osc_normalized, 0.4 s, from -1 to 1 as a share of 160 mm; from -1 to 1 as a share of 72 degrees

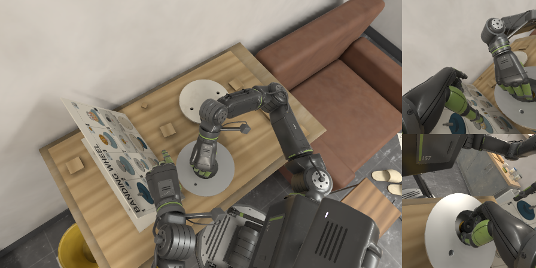R 370 -126 111, 1 0 -100, -28 96 0, 17, tips 15 25 124, 15 70 126, 7 43 74, -9 40 66, -21 39 59. L 452 -25 238, 28 -33 -90, -59 68 -43, 71, tips 15 12 123, 15 -104 124, 6 -43 74, -10 -40 67, -21 -39 60. Base. Camera 339 115 904, 11 -40 -91, -90 -44 8

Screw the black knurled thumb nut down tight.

[0.003, 0.006, -0.003, -0.002, 0.001, -0.101, 0.99, 0.002, 0.051, -0.011, 0.005, -0.059, -0.014, 0.000, -0.001, -0.015, 0.000, 0.000, -0.020, -0.001, 0.000, -0.013, -0.001, 0.005, 0.001, 0.000, 0.000, 0.000, -0.47, 0.000, 0.000, 0.000, 0.000, 0.000, 0.000, 0.000, 0.000, 0.000, 0.000, 0.000, 0.000, 0.000, 0.000, 0.000, 0.000, 0.000, 0.000]
